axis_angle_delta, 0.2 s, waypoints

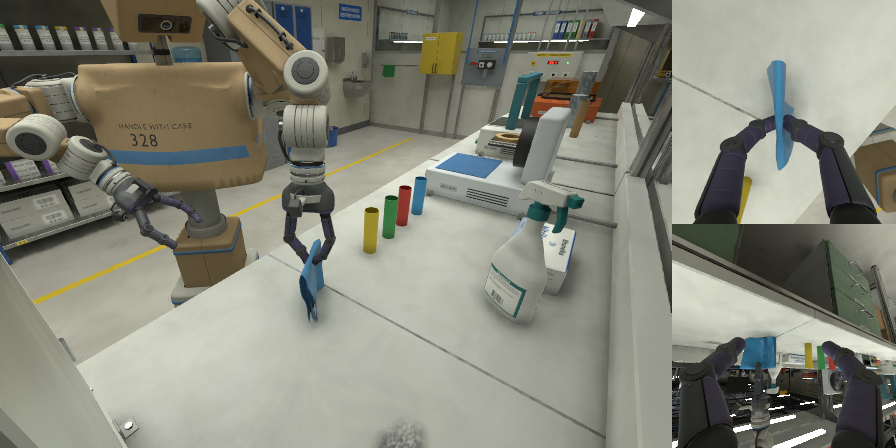R 299 56 115, 15 72 -67, -98 21 1, 89, tips 0 -53 146, 0 52 147. L 444 329 120, 12 -4 -99, -24 -97 1, 0, tips 0 4 146, 0 -11 147. Camera 920 330 460, -86 9 -49, 11 99 -1

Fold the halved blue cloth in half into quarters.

right position: 0.0 0.0 0.0; gripper: 8.9; thumb: 0.0 0.0 0.0; index: 0.0 0.0 0.1
left position: 2.5 1.9 -0.6; rotation: -0.20 -0.96 -0.17 0.4; thumb: 0.0 -3.3 -2.5; index: 0.0 4.5 -3.5
